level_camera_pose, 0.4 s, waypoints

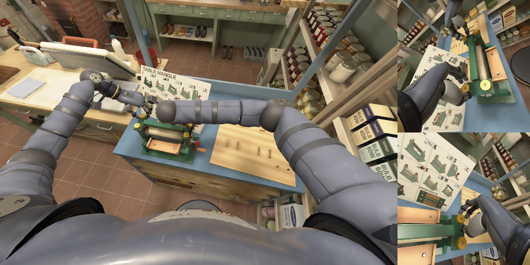R -41 526 369, 0 100 0, 61 0 80, 19, tips 6 31 123, 26 65 125, 3 64 125, -9 41 58, -22 40 53. L -265 523 417, 1 100 0, -99 0 -13, 30, tips 22 -26 124, 24 -71 126, 5 -71 125, -10 -40 64, -22 -39 58. Base. Camera 747, 0 85 52, 100 0 0
R490631342500600500561500580019t500500500i500500500m500500500r500500500l500500500 L434631354501600500401500487030t500500500i500500500m500500500r500500500l500500500 B500500500

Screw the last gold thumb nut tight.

R489632343500600500560500580036t508491501i497507501m502508501r500499503l500500503 L433631355500600499401500486036t492506501i500498499m501499500r500500502l500500501
